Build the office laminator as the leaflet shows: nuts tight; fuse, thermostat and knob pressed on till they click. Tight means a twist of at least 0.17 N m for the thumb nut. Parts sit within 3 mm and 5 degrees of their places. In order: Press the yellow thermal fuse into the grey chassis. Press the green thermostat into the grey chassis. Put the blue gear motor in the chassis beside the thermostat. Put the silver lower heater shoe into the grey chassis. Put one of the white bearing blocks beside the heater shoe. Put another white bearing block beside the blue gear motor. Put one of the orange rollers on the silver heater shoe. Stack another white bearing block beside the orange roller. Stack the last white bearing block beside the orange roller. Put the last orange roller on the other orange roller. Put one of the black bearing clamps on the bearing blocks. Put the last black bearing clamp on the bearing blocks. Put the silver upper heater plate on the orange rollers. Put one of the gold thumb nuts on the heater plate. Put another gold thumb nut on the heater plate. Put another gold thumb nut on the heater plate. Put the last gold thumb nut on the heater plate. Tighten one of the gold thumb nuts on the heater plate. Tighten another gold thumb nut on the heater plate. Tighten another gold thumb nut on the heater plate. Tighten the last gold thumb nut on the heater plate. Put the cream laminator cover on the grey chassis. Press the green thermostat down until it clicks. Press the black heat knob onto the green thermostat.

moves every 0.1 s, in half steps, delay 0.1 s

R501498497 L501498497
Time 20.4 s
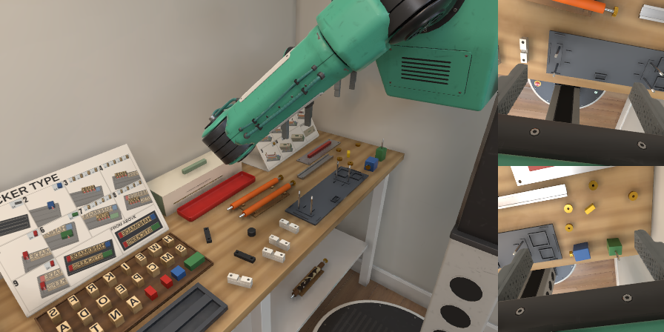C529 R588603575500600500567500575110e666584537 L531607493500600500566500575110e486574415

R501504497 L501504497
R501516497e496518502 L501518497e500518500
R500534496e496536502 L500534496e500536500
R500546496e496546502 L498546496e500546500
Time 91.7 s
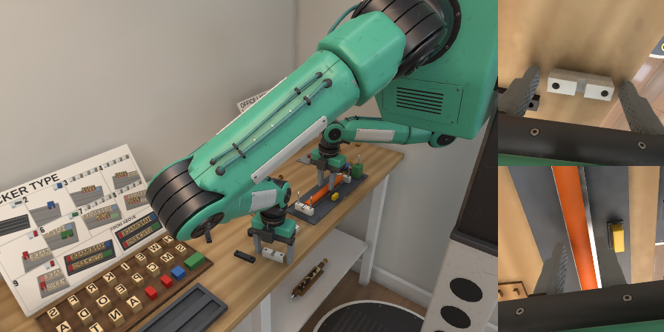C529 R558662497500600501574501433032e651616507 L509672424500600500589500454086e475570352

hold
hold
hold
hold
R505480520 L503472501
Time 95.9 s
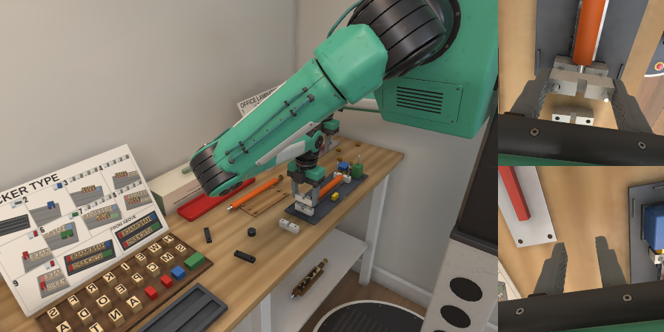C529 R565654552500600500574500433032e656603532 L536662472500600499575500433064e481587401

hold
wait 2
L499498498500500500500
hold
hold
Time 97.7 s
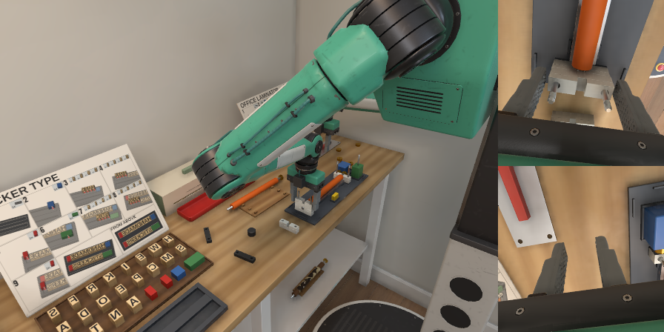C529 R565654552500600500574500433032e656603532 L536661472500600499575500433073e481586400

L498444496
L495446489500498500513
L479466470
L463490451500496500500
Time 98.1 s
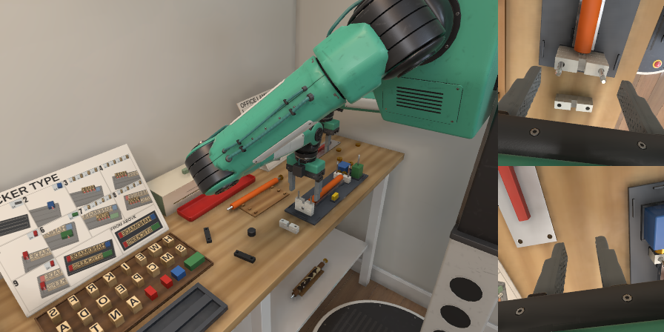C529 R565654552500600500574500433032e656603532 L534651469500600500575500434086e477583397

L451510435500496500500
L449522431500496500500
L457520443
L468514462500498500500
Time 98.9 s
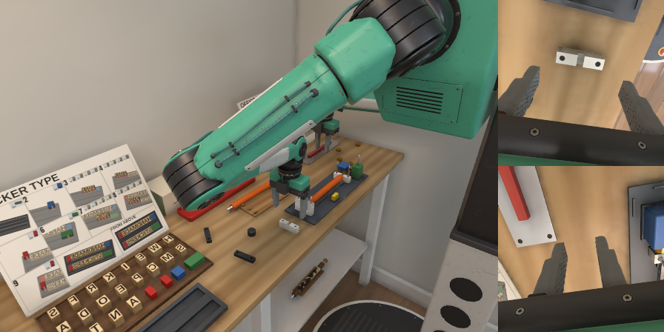C529 R565654552500600500574500433032e656603532 L522656454500600500577500436086e473578379

hold
L500520500
L499542503e507510510
L499556503e511516513
L501560502
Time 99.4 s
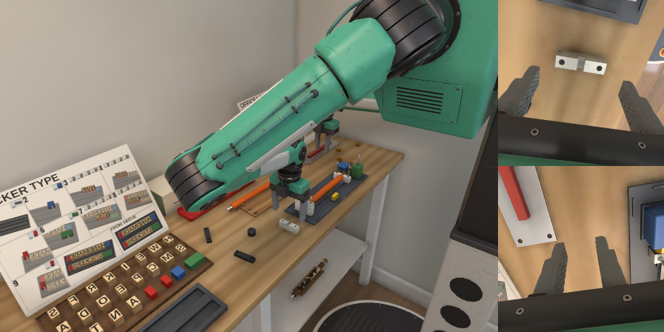C529 R565654552500600500574500433032e656603532 L522662455500600500577500436086e474580381

L504554500
L504542498
L502524499
hold
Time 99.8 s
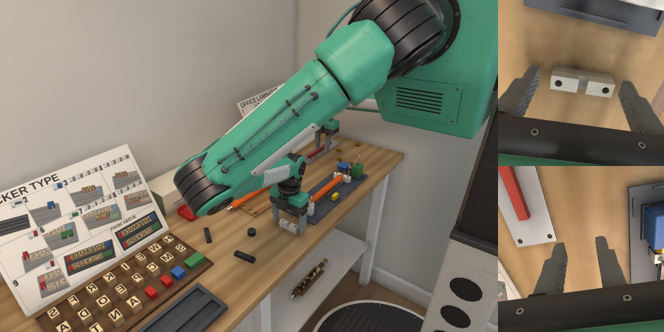C529 R565654552500600500574500433032e656603532 L522673455500600500577500436086e477584382

hold
L501498497500500500467
hold
hold
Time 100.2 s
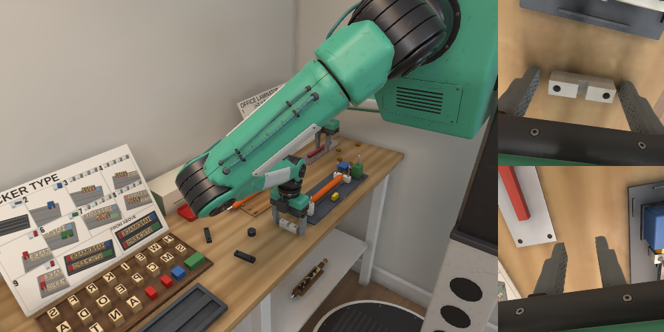C529 R565654552500600500574500433032e656603532 L522673455500600500577500436067e477584382

hold
hold
hold
R499496516 L502474499
R498494538 L505446502
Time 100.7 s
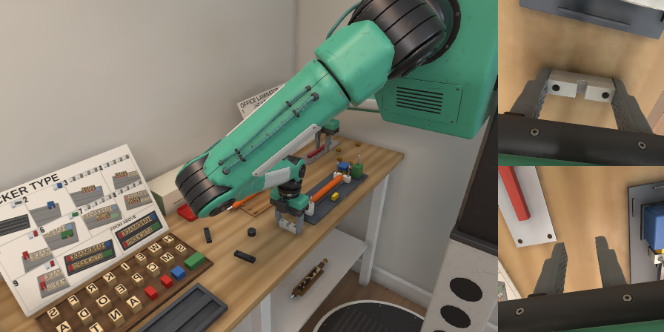C529 R564654553500600500574500433032e656603533 L522671455500600500577500436064e477583381

R498494561 L514426511
R499498576 L526420523
R498498585 L540422541
R499498582 L550430554500502500500e501500572
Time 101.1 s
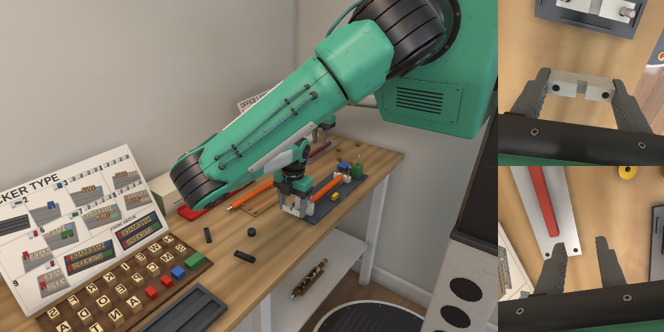C529 R564653568500600500574500433032e652600538 L527655460500600500577500436064e475581386

R502496564 L558444565
R503496543 L563462572
R502496519 L565480575500502500500
L565492575
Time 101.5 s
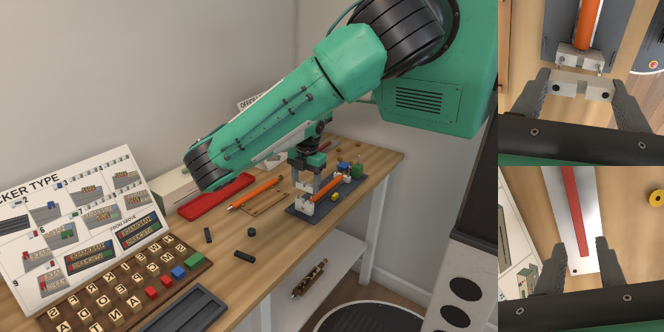C529 R564653579500600500574500433032e650598542 L540647476500600499576500435064e480584406

L567500576
L567502576
R499498498 L567500575501502502500
L568500574
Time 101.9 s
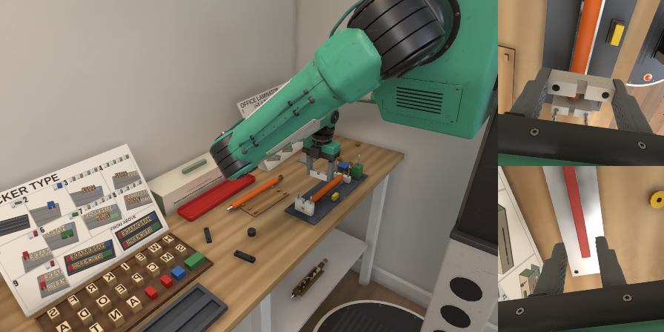C529 R564653579500600500574500433032e650598542 L554647492499600499576500435064e492588424

L569500576502502499500e564500583
L572498576502502499500
L570496577
L569498576
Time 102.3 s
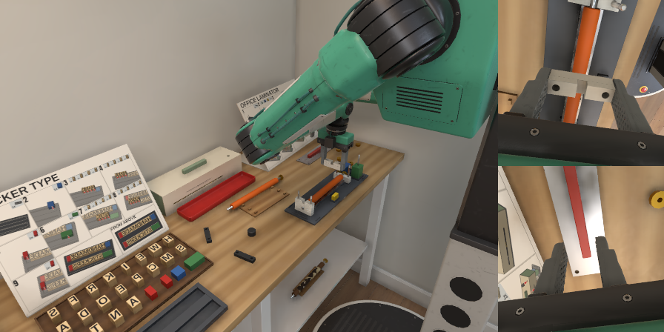C529 R564653579500600500574500433032e649598542 L569647509499600499575500434064e506588442

L555496560502502499500
L538496542
L518496520
hold
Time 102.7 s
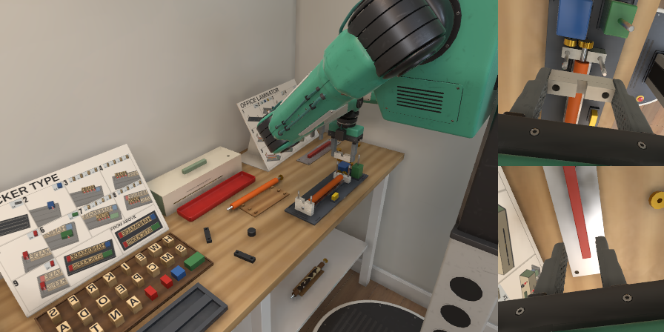C529 R564653579500600500574500433032e649598542 L578647520500600500574500433064e516587450

hold
hold
L501510493
L503522488
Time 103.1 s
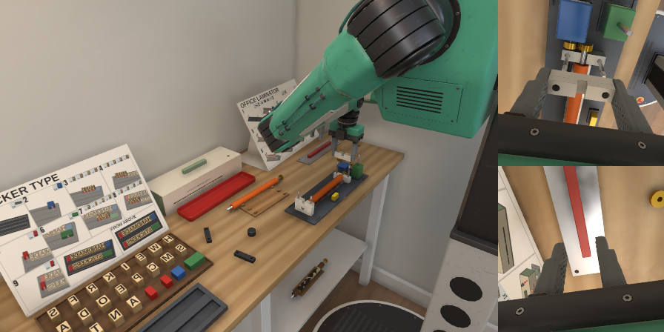C529 R563653579500600500574500433032e649598542 L578648519500600500574500433064e516587450

L503526488
L502522495
L501512497
L500506496498500501500
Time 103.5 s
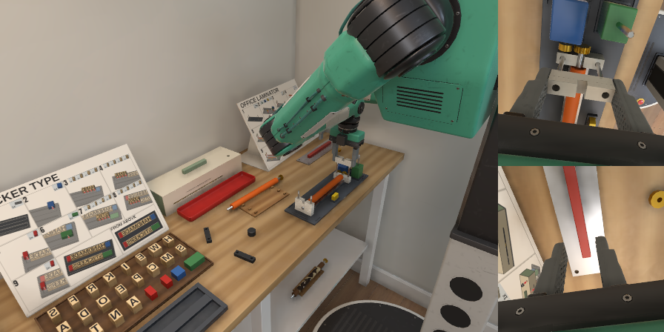C529 R564653579500600500574500433032e649598542 L578652519500600500574500433064e517589449

hold
hold
L502526495
L502552495
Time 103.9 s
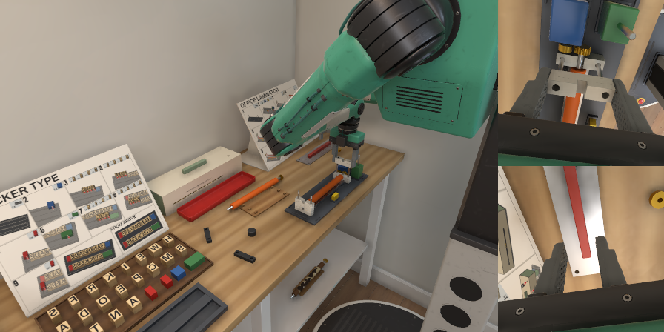C529 R564653579500600500574500433032e649598542 L578654519499600499574500433063e518590449

L502556495
L502546495
L502524495
hold
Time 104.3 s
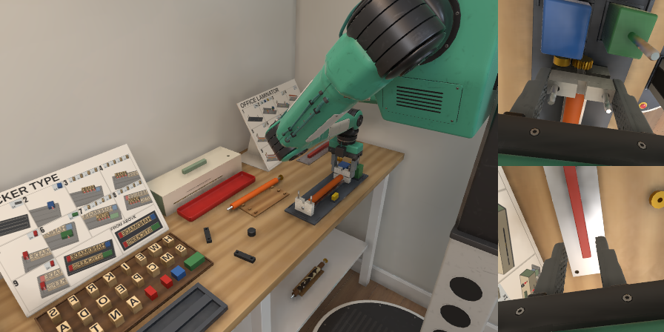C529 R564653579500600500574500433032e649598542 L578664519499600499575500433064e521592447

hold
hold
L501498497500500500500
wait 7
L501498497500500500514
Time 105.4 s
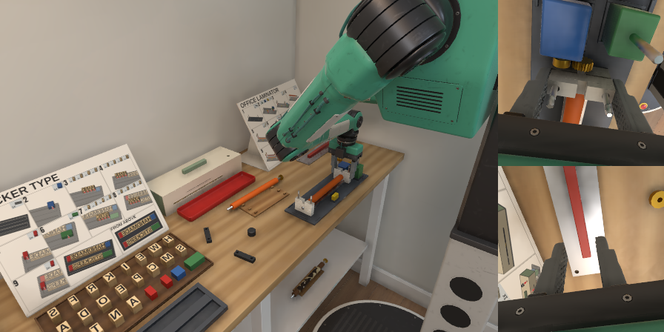C529 R564653579500600500574500433032e649598542 L578664519499600499575500433064e521592447

L501498497500500500509
hold
hold
L499492498
L502464495
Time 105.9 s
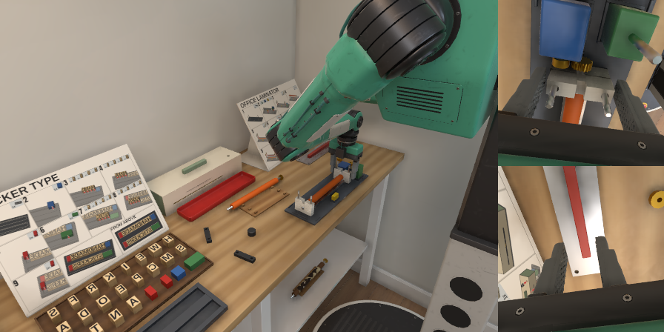C529 R564653579500600500574500433032e649598542 L578664518499600499575500433073e521592447

L503436492
L496424491500492500500
L480432485500482500513
L450452470500472500500
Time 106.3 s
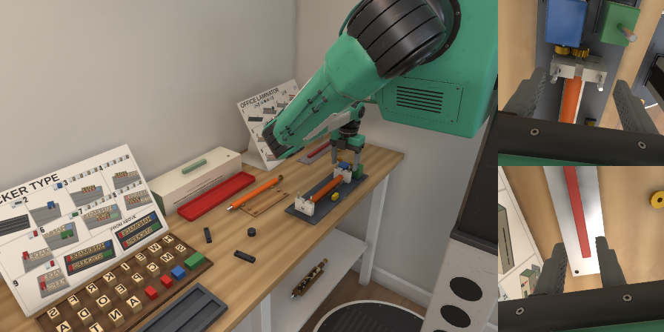C529 R564653579500600500574500433032e649598542 L578651517499600500577500436073e516590447

R497498493500500500531 L425474458500464500500
R479498475 L411494447500450500500
R457498452 L406506443500440500500e443518423
R439494427500502500500 L403510440498438501500
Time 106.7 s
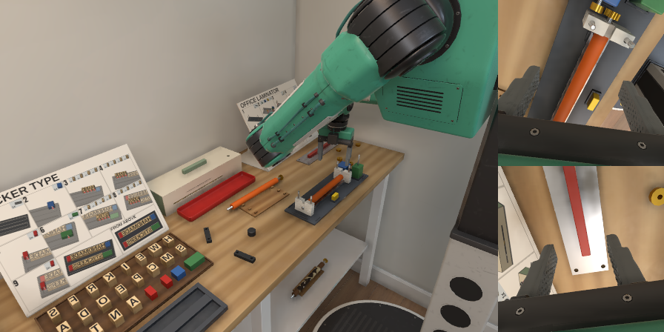C529 R561653576500600500574500433063e646600540 L562647509500600500593500463086e504593433

R429492412502504499500 L403510440498440501500
R427494408502506499500 L405510441500440500500
R428496410500504500500e439518469 L406512443500440500500
R430496409500504500500e437516470 L406512447500440500500
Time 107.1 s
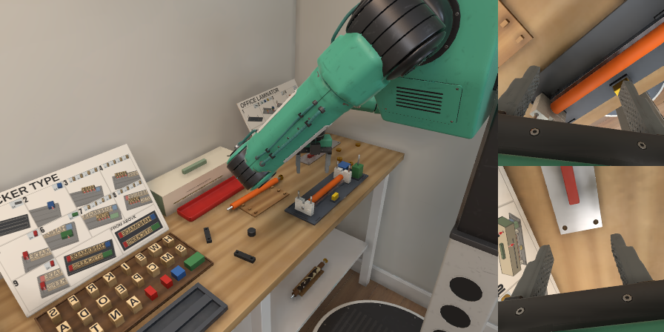C529 R546652558500600500572500431063e634605533 L541649496500600499600500508086e495596413

R427494408500504500500e434516463 L407512449500440500500
R425494407500504500500e429514458 L407510445500440500500
R426494409500504500500e427510459 L407508440501440502500
R428496410500504500500e429508458 L404508439501440502500
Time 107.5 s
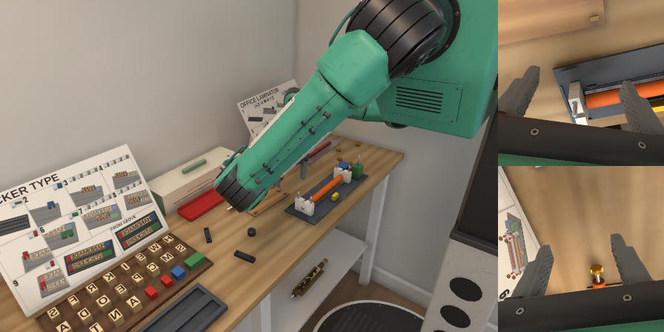C529 R528652536500600500570500429063e620608525 L519652483501600500583500555086e490596395

R436496417500504500500e434504459 L401508441500442500500
R446496433e446500466 L401508441500442500500
R462496452499502503500 L402510438498440501500
R482496476 L404510439499440503500
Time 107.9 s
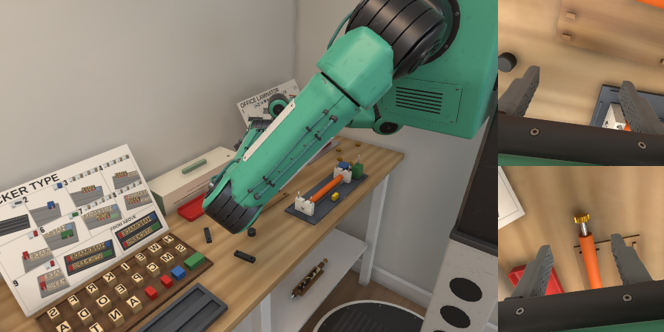C529 R517651522500600500569500427063e609608517 L500654472501600500556500583086e487594378

L404508442501440502500
R504500500500500500500 L407510445501440502500e493482448
L406510447500440500500
R502498499 L404510448500442500500
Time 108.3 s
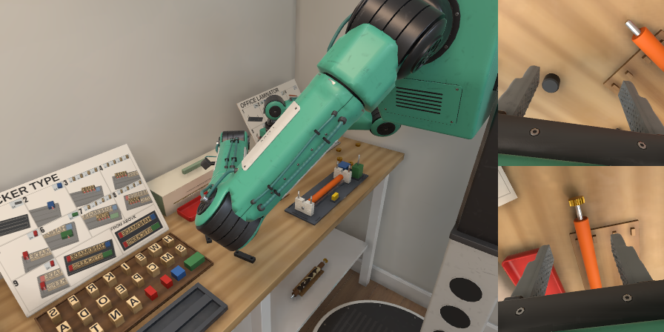C529 R516651521500600500568500427063e608608517 L479656460500600500515500599086e486591366

L407508449501444502500
L427506458499454503500
L450504469499468503500
L477502484500484500500
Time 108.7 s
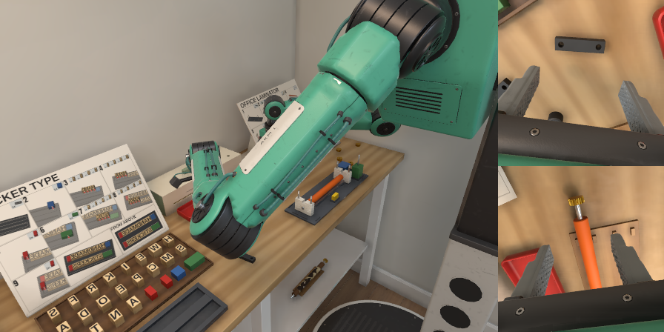C529 R515651520500600500568500427063e608608517 L461658450500600500477500597086e487589361

L496500495500494500500
hold
hold
hold
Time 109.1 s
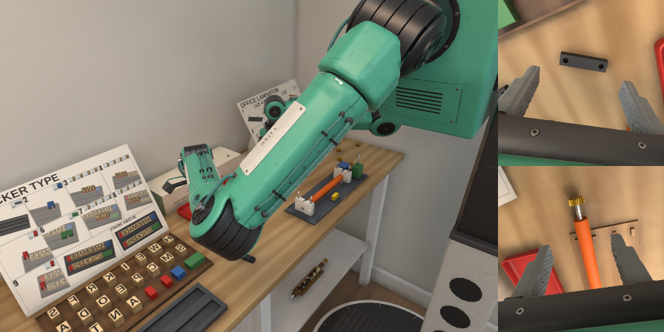C529 R515651520500600500568500427063e608608517 L459659448500600500472500596086e487589360

hold
R503498501 L504496503
R505498502
hold
hold
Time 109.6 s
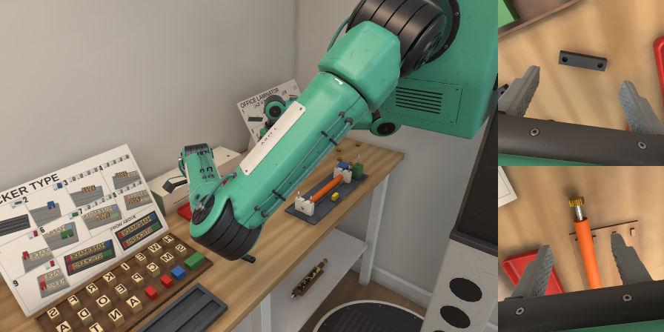C529 R516651521500600500568500427063e608608517 L459659449500600500473500596086e487589361

hold
R486504485500498500482
R467512469
R453520452500498500500
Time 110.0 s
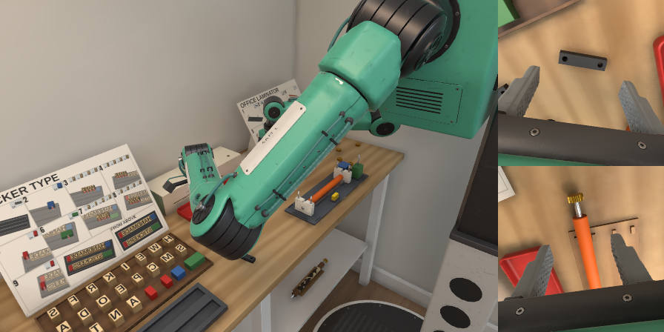C529 R512652518500600500569500427063e605608515 L460658449500600500473500596086e487589361

R445526440500496500500
R443530436e443488463
R447534441501496502500e447486468
R463542460
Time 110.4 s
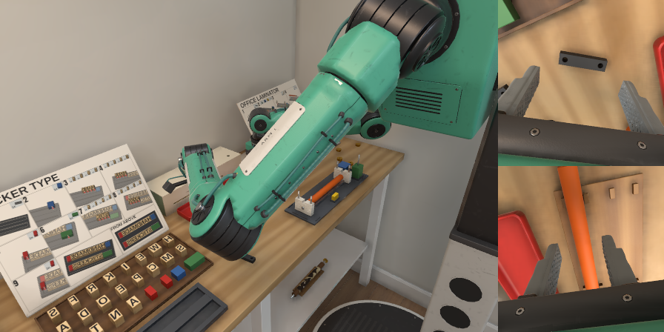C529 R500659505501600500571500429045e593606507 L459659449500600500473500596086e487589361

R480548476
R493548490
R501540497
R504522500
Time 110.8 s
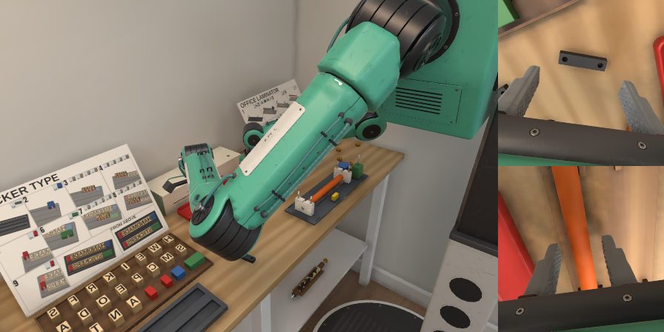C529 R497669502500600500571500430045e590605503 L459659449500600500473500596086e487589361

R504506500
hold
R503498501500500500466
hold
R502498499 L503498501
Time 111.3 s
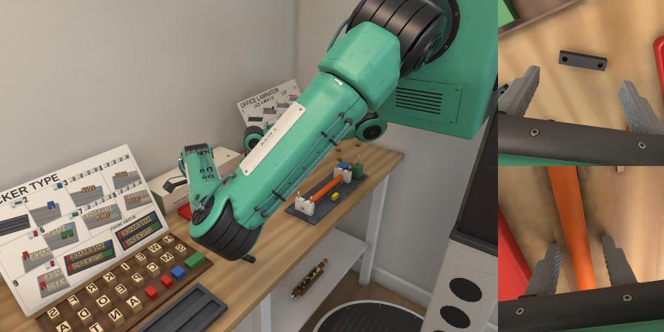C529 R497670502500600500571500430035e590605503 L459659449500600500473500596086e487589361

hold
hold
hold
R504474498
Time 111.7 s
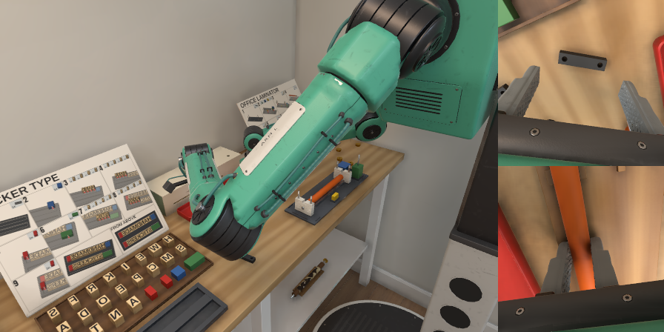C529 R497670502500600500571500430022e590605503 L460659449500600500473500596086e487589361

R508448498
R522438500
R544444499e535512519
R569452496500498500500e557520522
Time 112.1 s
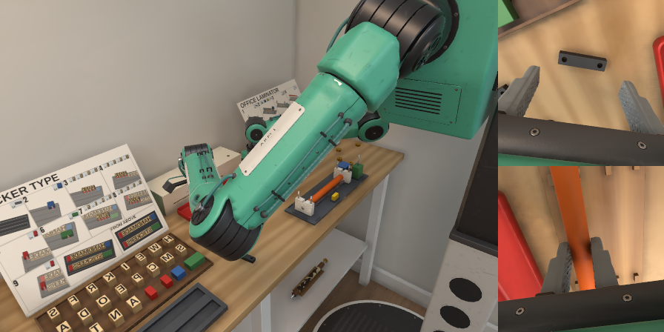C529 R503658501500600500571501430022e595607505 L459659449500600500473500596086e487589361

R589458491
R600460488499496498500
R602460487
R602464487e582518510
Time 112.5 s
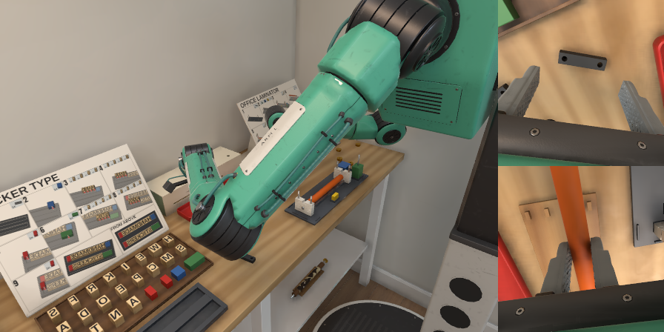C529 R521651499500600500573500431022e613613507 L460659449500600500473500596086e487589361

R605468488499498498500e585514510
R608474489e588510509
R608482489500498500500e592508507
R603502488502498499500e593504504
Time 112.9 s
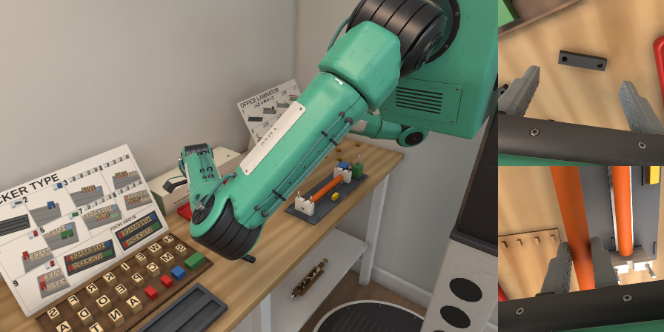C529 R546646496500600500574501432022e632616509 L460659449500600500473500596086e487589361

R591520492e586500503
R561534498499498498500
R529540501
R510528502
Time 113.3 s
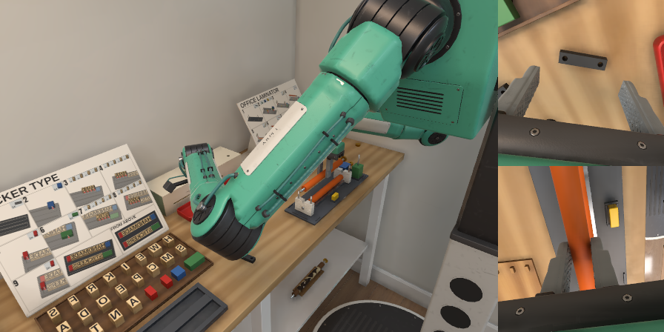C529 R557652496501600500574500433022e646616509 L460658449500600500473500596086e487589361

hold
hold
hold
R511514499
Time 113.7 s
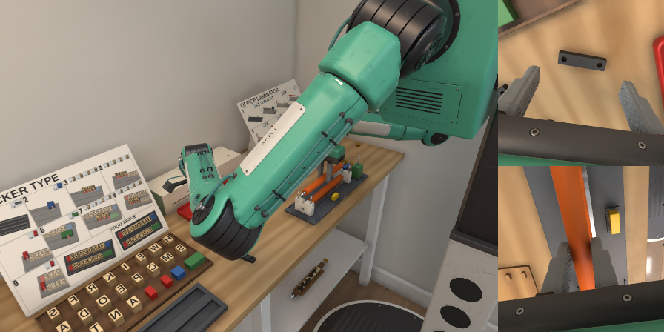C529 R557654496500600500574500433022e647616509 L460659449500600500473500596086e487589361

R515530499
R512536501
R504530500
R502518499
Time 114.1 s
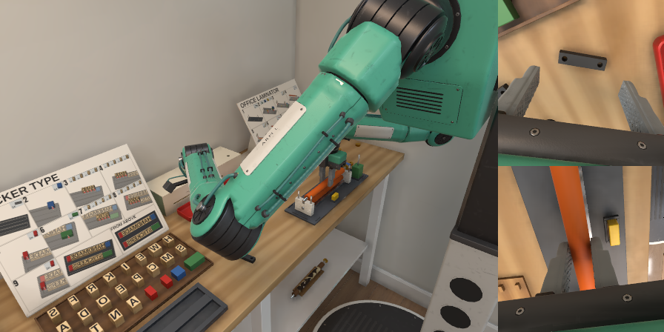C529 R558661496501600500574500433022e650616508 L460659449500600500473500596086e487589361

hold
hold
R502498499
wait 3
R502498499500500500515
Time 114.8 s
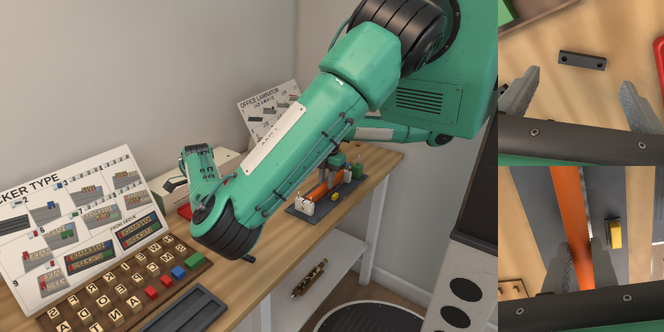C529 R558661496501600500574500433022e650616508 L460659449500600500473500596086e487590361

R502498499500500500510
hold
hold
R504496500 L502504499
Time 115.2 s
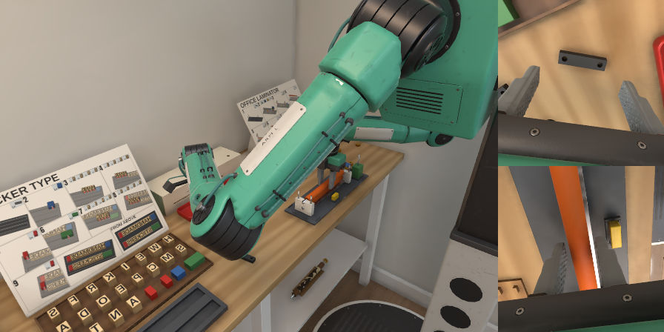C529 R558661496501600500574500433032e650616508 L460659449500600500473500596086e487590361

R505486497 L497516499
R505478496 L495532498500502500500
R503474496 L496546500
R502478499 L500552500
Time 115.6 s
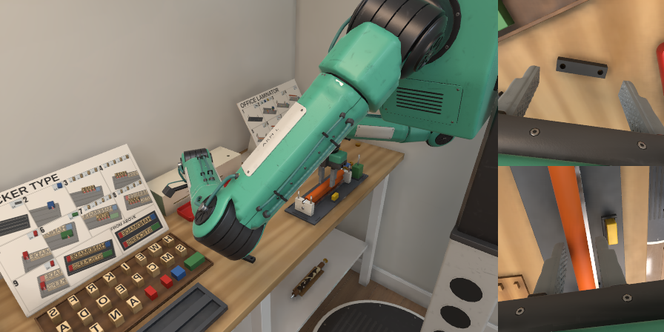C529 R559657495501600500574500433032e650616508 L458667449501600500473500596086e488591363

L501544502
L503528501
L502512499
hold
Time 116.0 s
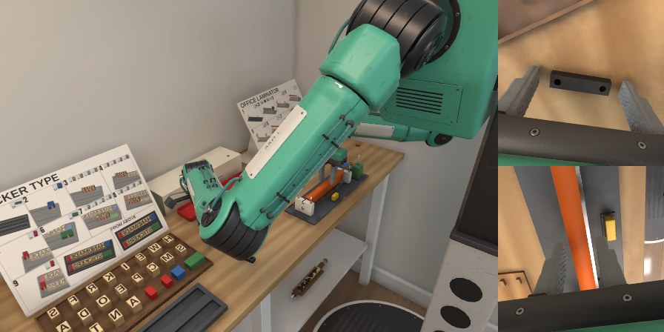C529 R559656496501600500574500433032e649616508 L458672449501600500473500596086e490593364

hold
L503496501501500502467
hold
L502498499
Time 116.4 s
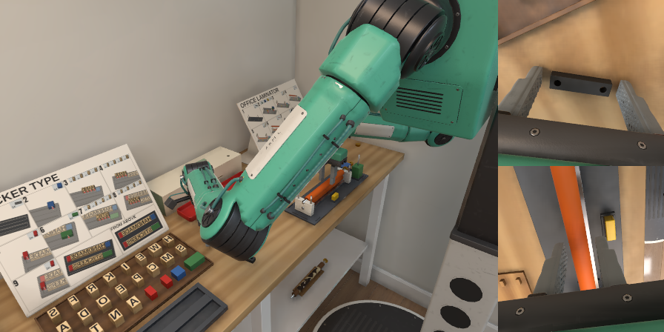C529 R559656495501600500574500433032e649616508 L458672449500600500474500596064e490594364

hold
hold
hold
R500486524501500502531 L502470499
R500476551 L504444498500502500500
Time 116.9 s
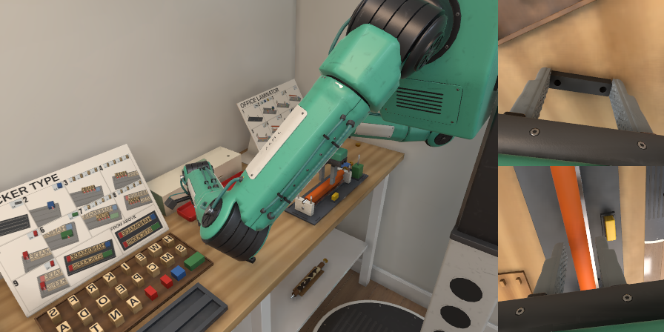C529 R558655497500600500574500433046e650615509 L458670449500600500473500596064e489593364

R499476578 L513436505498508501500
R499486596e497480555 L531446514498518501500
R497492610 L556462529500538500500
R495496615 L577478541499556498500e491498522
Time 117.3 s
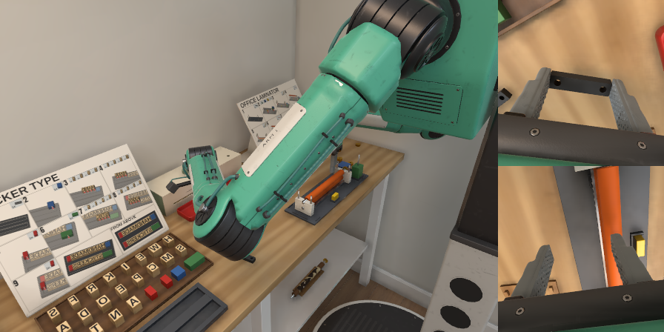C529 R558652517500600501574500433063e649612519 L464659452499600500488500599064e487591362

R494500614 L594488548499562498500e494504534
R494504614 L599490550500560500500
R493502612 L603488553500558500500
R494500609 L600482556500556500500
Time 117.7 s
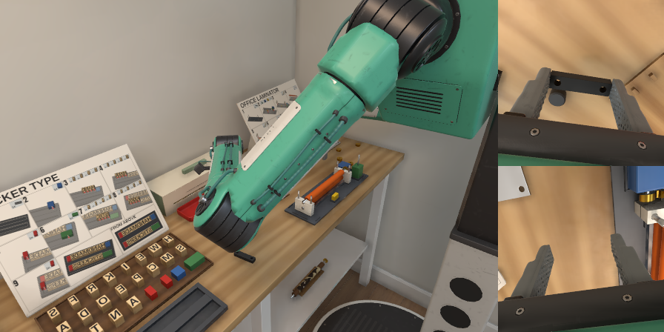C529 R556652541500600500574500433063e648607529 L484657463499600500533500595064e487592370

R494502607 L600482556500558500500
R492504604 L601484554499558498500
R493502583e479478535 L596482556499556498500
R496498557 L595482559500558500500
